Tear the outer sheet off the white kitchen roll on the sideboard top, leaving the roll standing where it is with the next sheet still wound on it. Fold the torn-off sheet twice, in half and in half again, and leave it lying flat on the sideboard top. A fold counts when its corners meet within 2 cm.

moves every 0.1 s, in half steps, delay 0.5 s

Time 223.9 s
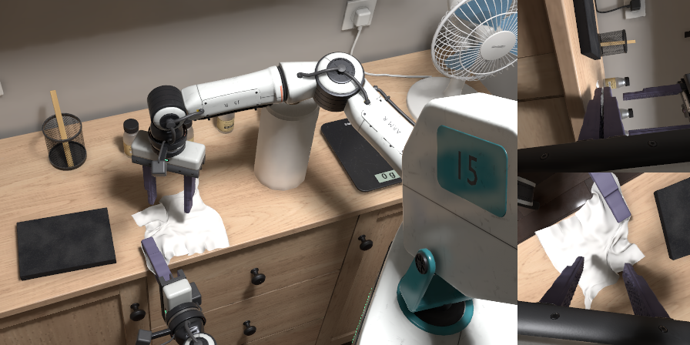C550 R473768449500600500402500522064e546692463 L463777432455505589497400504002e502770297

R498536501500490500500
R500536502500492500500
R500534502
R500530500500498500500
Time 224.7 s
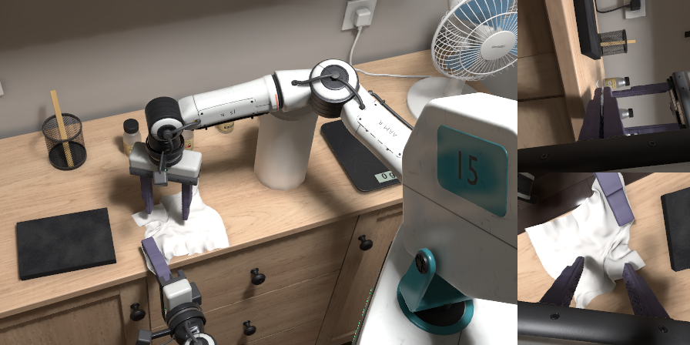C550 R472776450500600500401500515064e545696463 L463777432455505589497400504002e502770297

R500512500502500500497
R500510500500500500508
R500510502500504500500
R500510502500506500517
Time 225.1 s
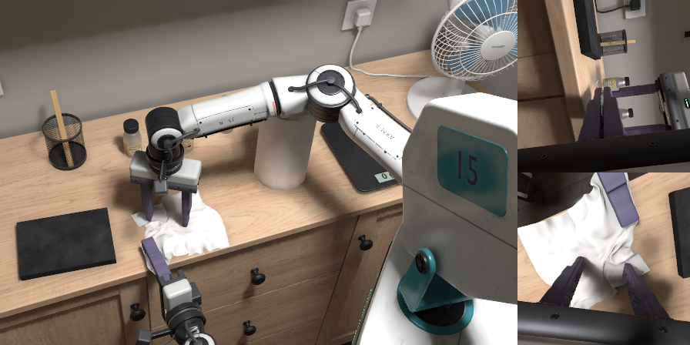C550 R472782450500600500401500514064e544699463 L463777432455505589497400504002e502770297

R499510504500506500500
R501512504498506500510
R501510504500506500500
R503510505500504498509
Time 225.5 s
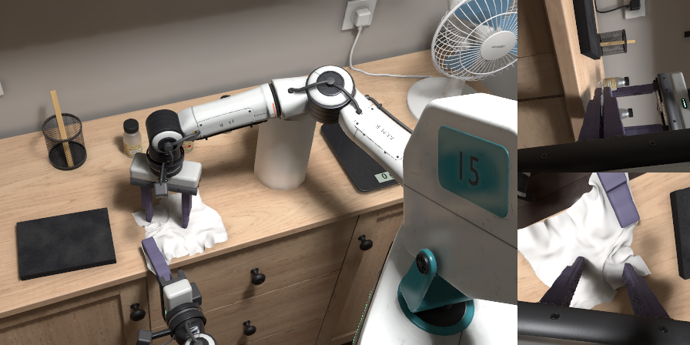C550 R472782450500600500401500515064e544699463 L463777432455505589497400504002e502770297

R503510505500504500500
R502512507500504500510
R502512507500504498500
R502510507500504498510
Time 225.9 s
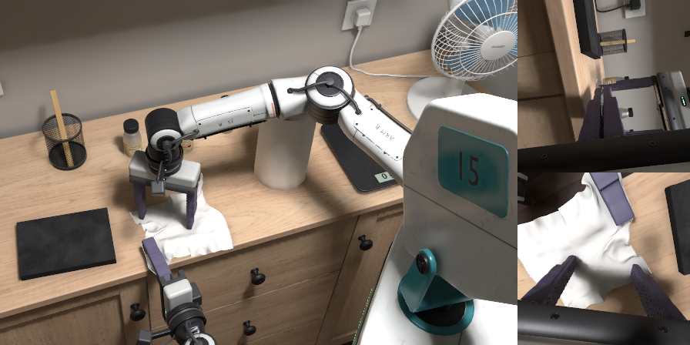C550 R471782450500600500402500519090e544699463 L464777432455505589497400504002e502770297

R502510509500504500500
R502510507500504500509
R502512509
R502512507502502499500
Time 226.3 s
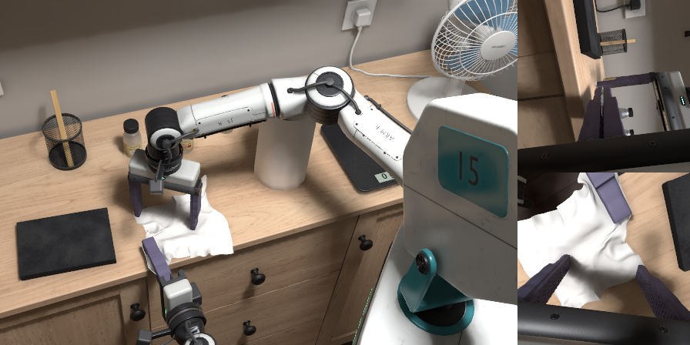C550 R471782451500600499402500522108e544699463 L464777432455505589497400504002e502770297

hold
hold
R503492505
R505472505500500500490
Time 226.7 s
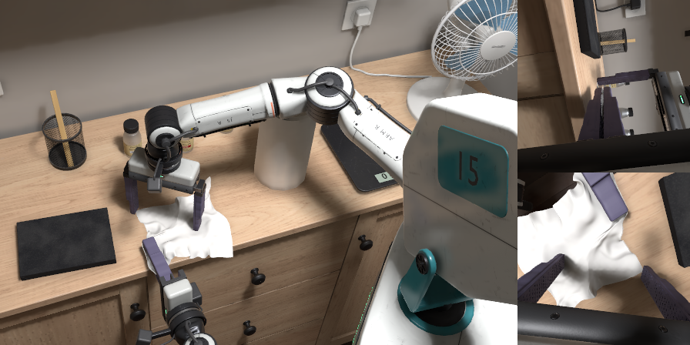C550 R471782451500600499403500525126e543700463 L464777432455505589497400504002e502770297

R504450499498508501500e515468506
R512442493497520503475
R522454485494540507500
R532472481490556508486
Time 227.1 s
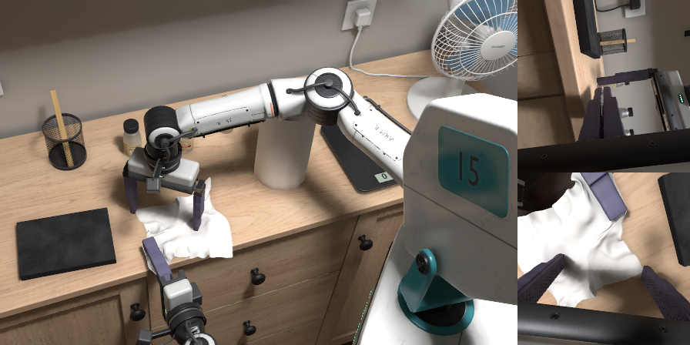C550 R471781452500600500403500525127e543699463 L463777432455505589497400504002e502770297

R536480480487562509500
R536482480487562509485
R536484480488564507500
R536484480490562508500e552480523
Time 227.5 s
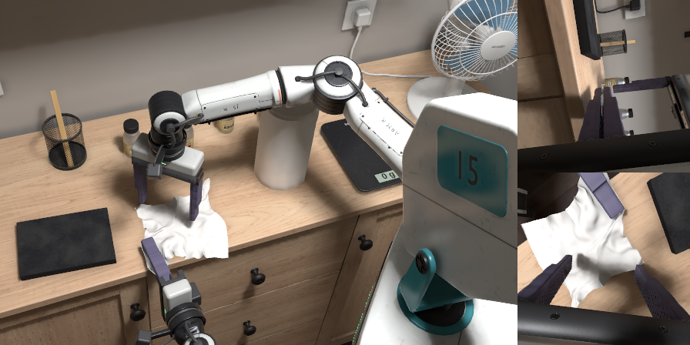C550 R474771450497600498409498541102e549693466 L463777432455505589497400504002e502770297

R529486485490550506500e543482517
R521490489493536504500e529486509
R510496494495520503500
hold
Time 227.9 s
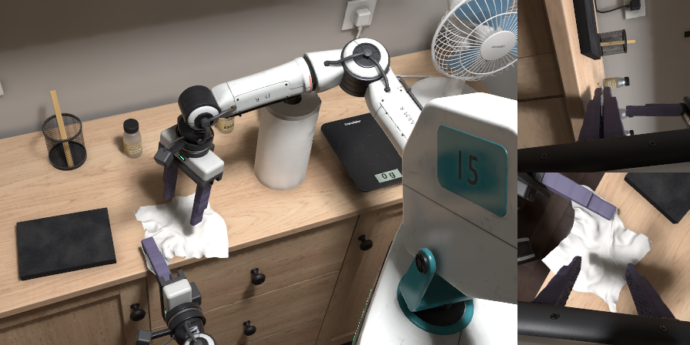C550 R481767446487599493438498578073e561689474 L463777432455505589497400504002e502770297

hold
R502514500504500491500
R504532501506500483500
R506544501510500478500
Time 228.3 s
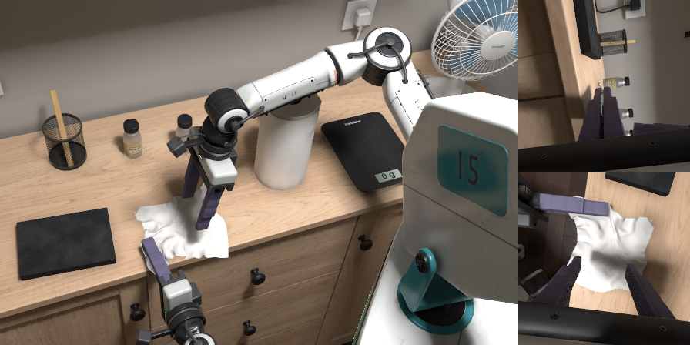C550 R486765443480598492463500593072e568686476 L463777432455505589497400504002e502770297

R508550502510500476500
R506542500507500481500
R502534500504500491500
R500526502
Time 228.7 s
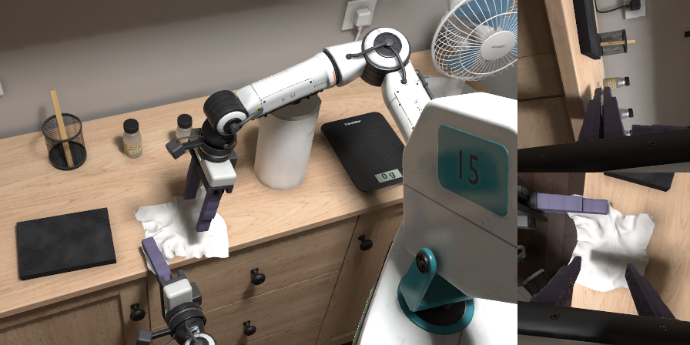C550 R486768443486599494463500593072e564686474 L463777432455505589497400504002e502770297

R500522500
R500522500
R500522500
R500520500
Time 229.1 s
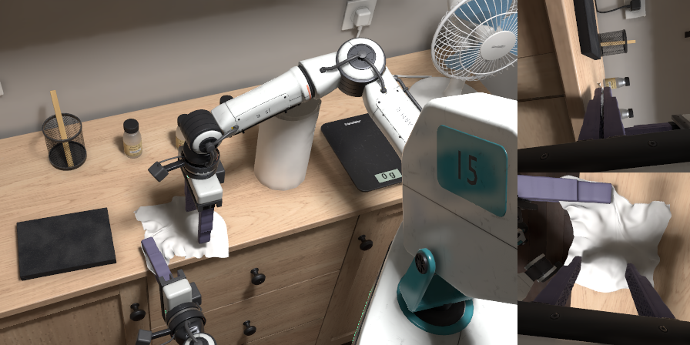C550 R488777444500600500463500593072e555689470 L463777432455505589497400504002e502770297

R500516500500500500497
hold
R502516500500500498506
R499518504
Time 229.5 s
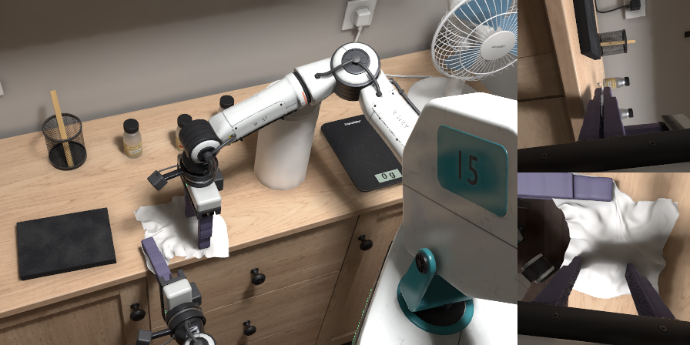C550 R488782444500600500463500593072e554691470 L463777432455505589497400504002e502770297

R498518508498500500515 L499502504
R500518508 L498502508
R499518510500500500508 L496500509
R499518512 L495500511
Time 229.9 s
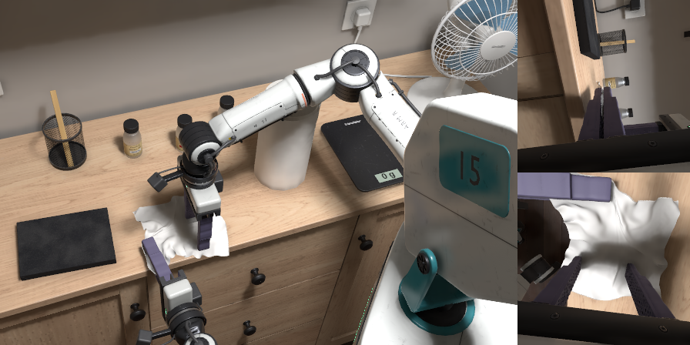C550 R487782444500600500463499593070e554691470 L463777432455505589497400504002e502770297

R499518512500500498508 L495500511
R498518514 L496502509
R499518510500500498508 L498502510
R498518514 L498502508
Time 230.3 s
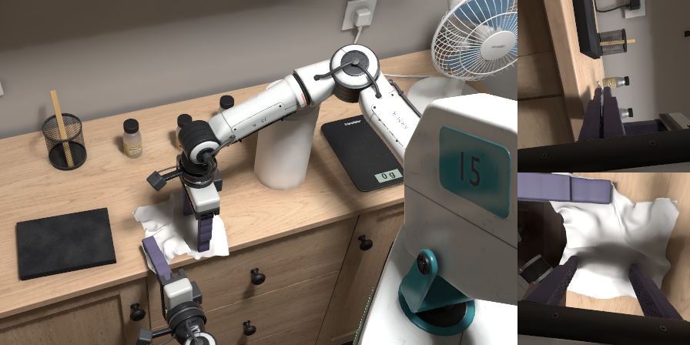C550 R487782445499600500463499593092e554692470 L463777433455505589497400504002e502770298

R501518511 L497500505
R501518511 L497502503
hold
hold
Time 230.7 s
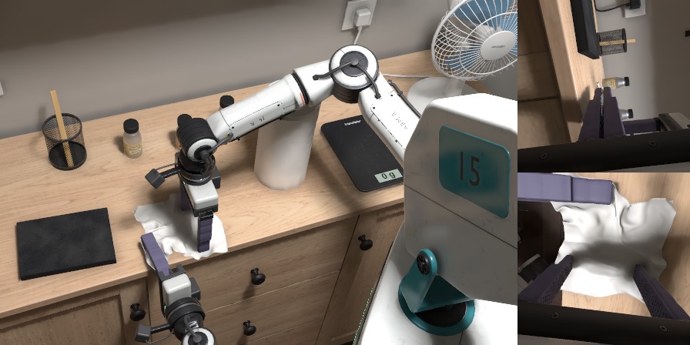C550 R486782446500600500463500593106e554692470 L463776435455505589497400504002e502770301

hold
hold
hold
L497504503
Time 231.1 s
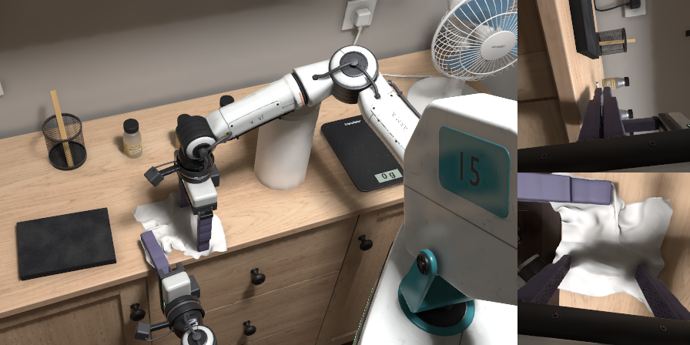C550 R486782447500600500463500593107e554692470 L463776436455505589497400504002e502770301

hold
hold
hold
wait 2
R504510501500500500490
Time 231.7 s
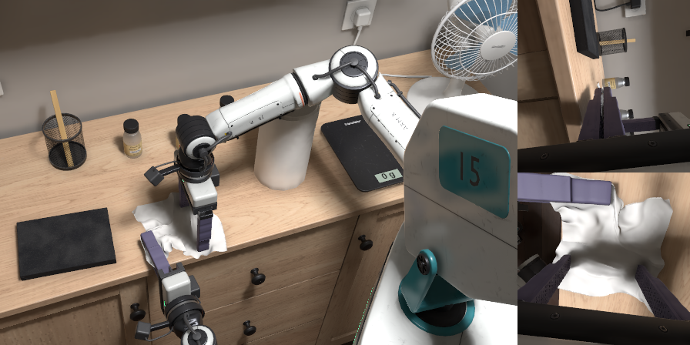C550 R486782447500600500463500593107e554692470 L462777436455505589497400504002e502770301

R507502498500500500490
R507492498499500498490
R502478500500500500504
R497458505499498504500 L499500496
R498446510497496505515e523476508 L500500494
R497442514493492511500e535478515 L498500491
R498446518490488516509e549486525 L497500487
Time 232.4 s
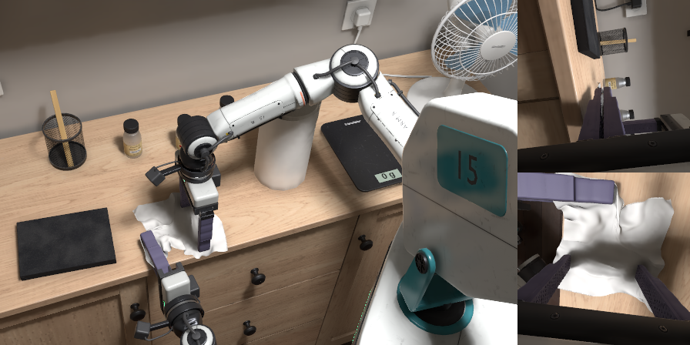C550 R487781447500600500463500593107e554692470 L462777436455505589497400504002e502770301

R498448518488486522500 L498502485
R498450518488484524504 L499502487
R498452518488484524500 L499500489
R498456516488486522500 L498500493
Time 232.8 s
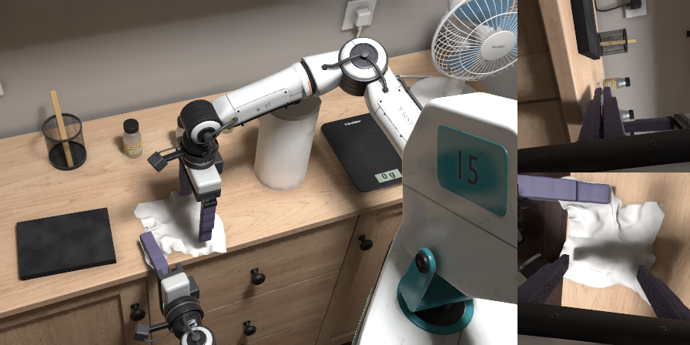C550 R486771449495600497460500592112e559688472 L462777435455505589497400504002e502770300

R499466510492490515500
R498478508494494509500
R499490504497496505500
R500498502
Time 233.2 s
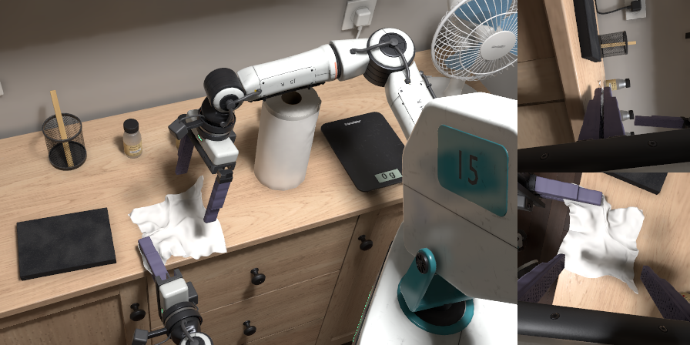C550 R486761452481597489451500587125e569687477 L462777432455505589497400504002e502770298

hold
hold
hold
hold
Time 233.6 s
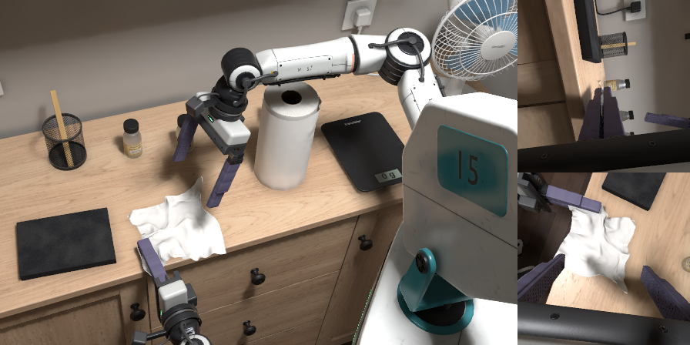C550 R485754454472594481445500583125e578689481 L461777432455505589497400504002e502770297

L500498498
L502498499
hold
hold
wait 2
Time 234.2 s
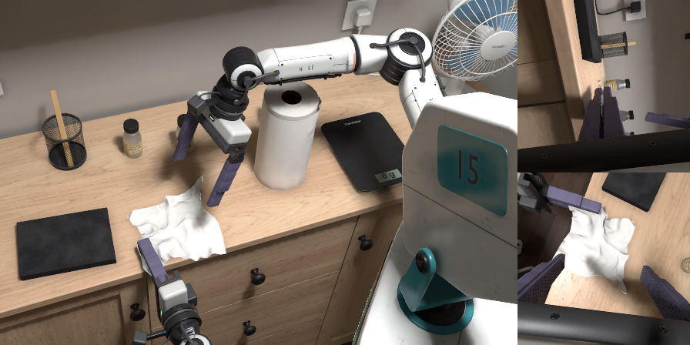C550 R485754454471594481444500583125e578689481 L461777432455505589497400504002e502770297

R488506497500502498474
R475516494501502496460
R461526490503502495460
R451530490503504495460
R447532491503504495500
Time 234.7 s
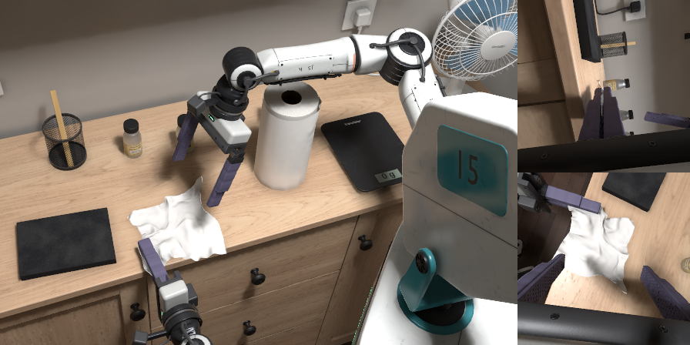C550 R485754454471594481444500583125e578689481 L462777432455505589497400504002e502770297

R445532490505504495460
R445532488505504495460
R445532488506504493460
R447532489505504495460
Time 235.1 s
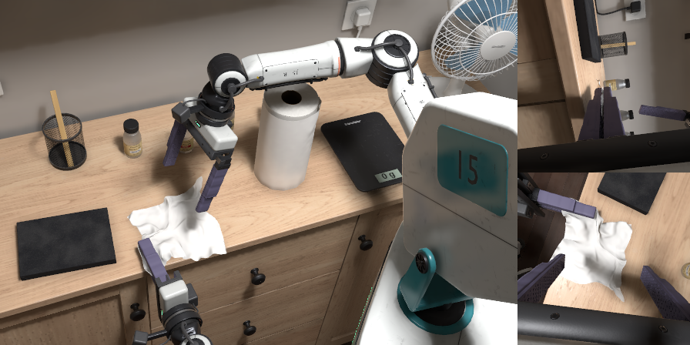C550 R477759453475595483446501584104e568690478 L462777432455505589497400504002e502770297

R451532490505504497472
R467532494503504497500
R480530497
R492530500
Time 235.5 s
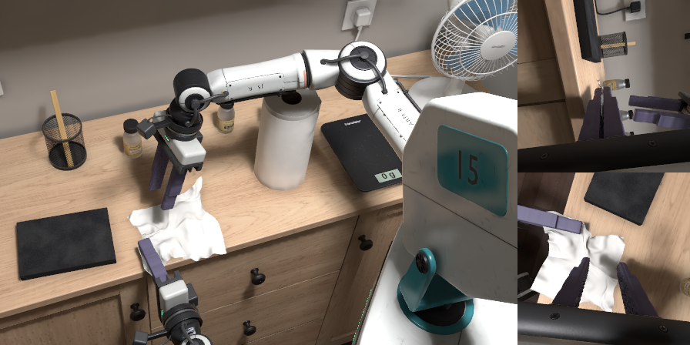C550 R465766450480597487448501586028e553692469 L462777432455505589497400504002e502770297

R498530500
R500530500
R500530502
R500524502e497504497 Le492494500
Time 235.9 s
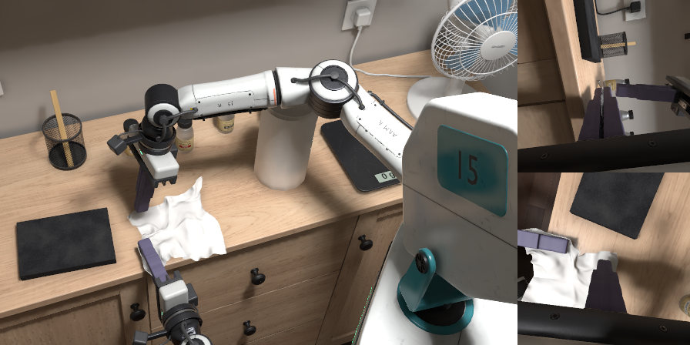C550 R458772449482598489450501587000e545696463 L462777432455505589497400504002e502770297

R500518500
hold
hold
R499506504
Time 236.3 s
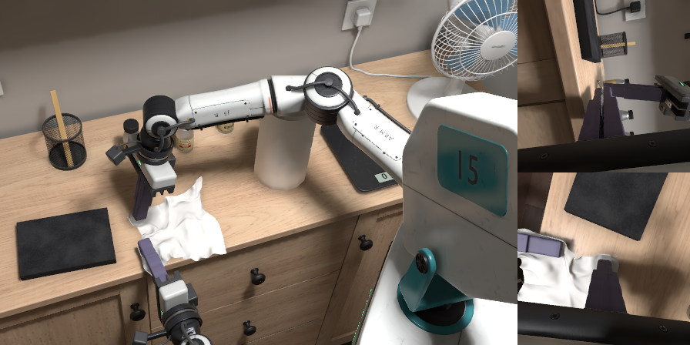C550 R457779449482598489450500587000e543699463 L462777431455505589497400504002e502770297

R496506509
R492506515
R491506518
R493506519
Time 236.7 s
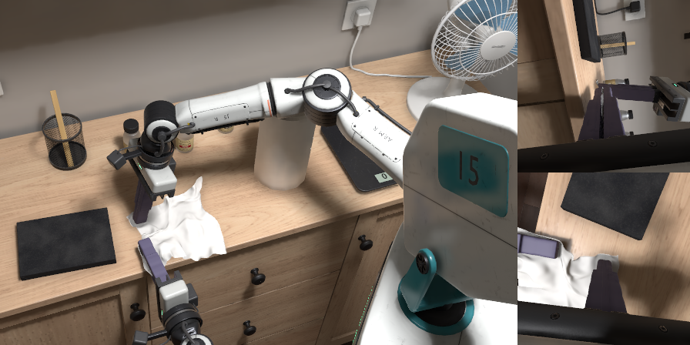C550 R457781449482598490450500587000e543700462 L462777432455505589497400504002e501769297

R493506519
R491506520
R491506520
R493506519
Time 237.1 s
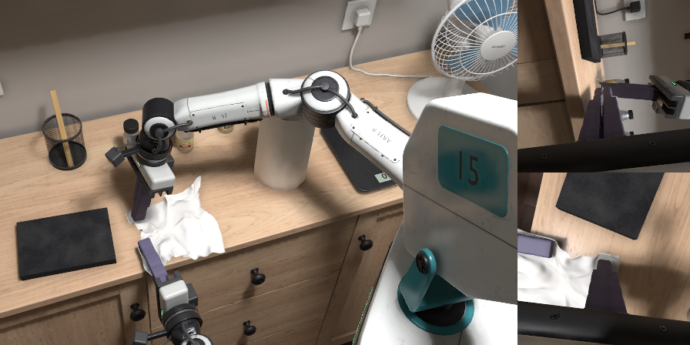C550 R456781451482598489450500587000e542701461 L462777431455505589497400504002e501769297

R494506515
hold
hold
hold
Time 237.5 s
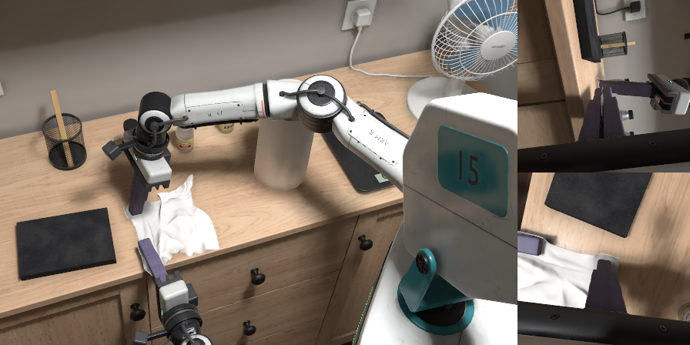C550 R454781455482598489450500587000e540703460 L462777432455505589497400504002e501769297

hold
R501504502
R505502497502500500510
R505492495502500500509
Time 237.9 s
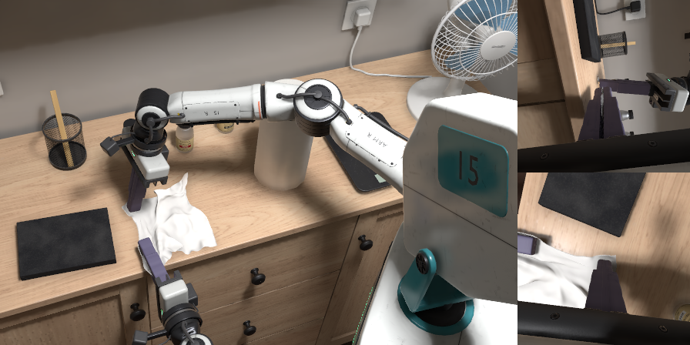C550 R453781456482598489450501587000e539704459 L462777432455505589497400504002e501769297

R505480497500500500519
R509462498500500500500
R517450498500502500529
R533450500500504502500
R549458502497504503534
R564464508497506503500
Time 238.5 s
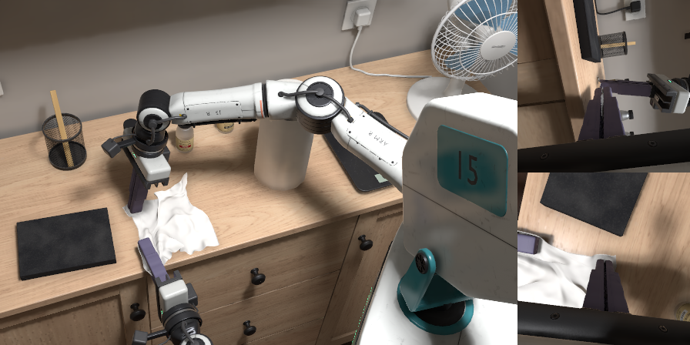C550 R454781456482598490450500587010e540702460 L462777432455505589497400504002e501769297

R572468508497508505517
R576470509497510505500
R576472509497508505508
R572474508495508503500e581484531
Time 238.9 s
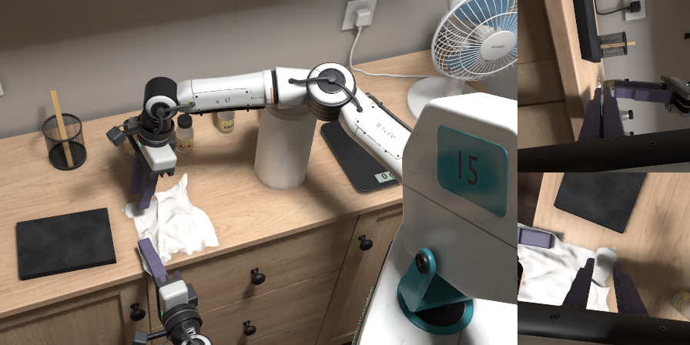C550 R458771455481598490452499588037e546696464 L462777431455505589497400504002e501769297

R566476507495508503500
R550480506498506501500
R534488504
R516496502498502500500
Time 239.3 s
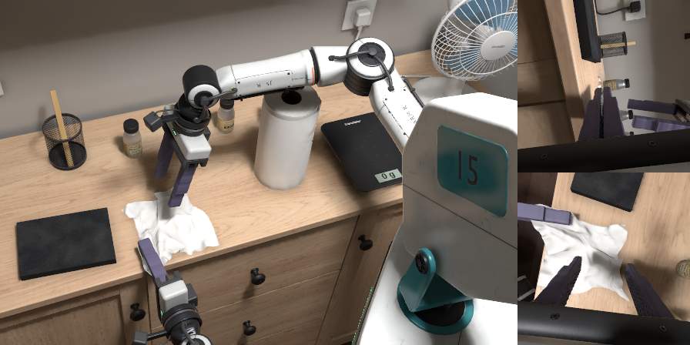C550 R475763457475596490458499591079e568690478 L462777432455505589497400504002e501769297

hold
hold
R500500500
R500502498500500498492
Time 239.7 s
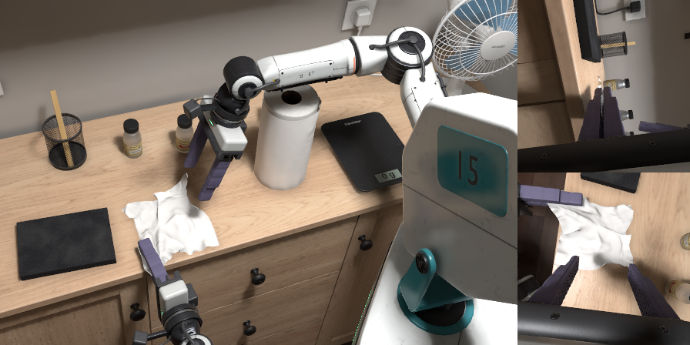C550 R488758458471595489462499593080e581688481 L462777432455505589497400504002e501769297

R504510493503500495500
R506522483505500489484
R509534473506500483500
R510540468509500480492
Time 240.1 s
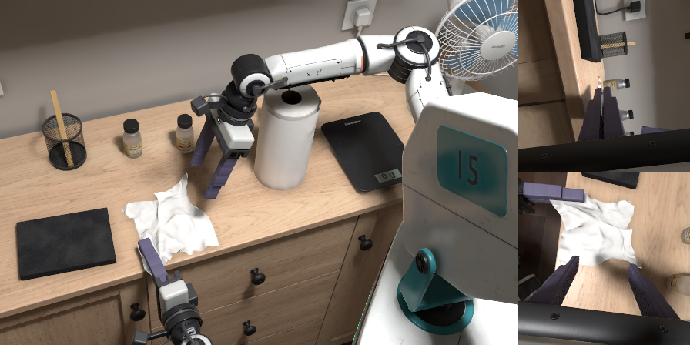C550 R489758458471595488463500593080e582689482 L462777432455505589497400504002e501769297

R511542466510498478500
R511542466510498478497
R510542469507500479500
R511540474506502483500
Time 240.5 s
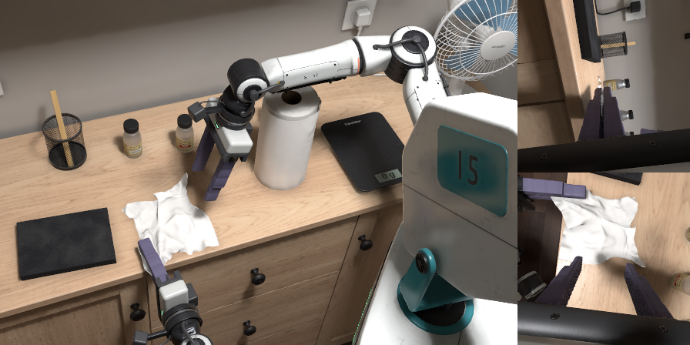C550 R490761456477597491463500593064e577688480 L462777432455505589497400504002e501769297

R506534485504500491500
R501530494501500496500
R500528500
R500528500
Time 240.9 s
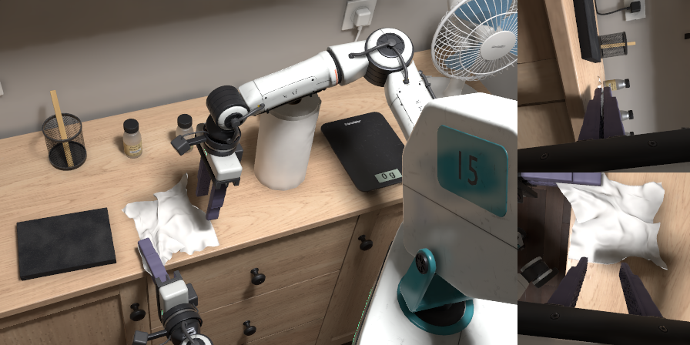C550 R492770448493600498462500593053e564687475 L462777432455505589497400504002e501769297

R500524500
R500516498e495500497
R500508500
hold
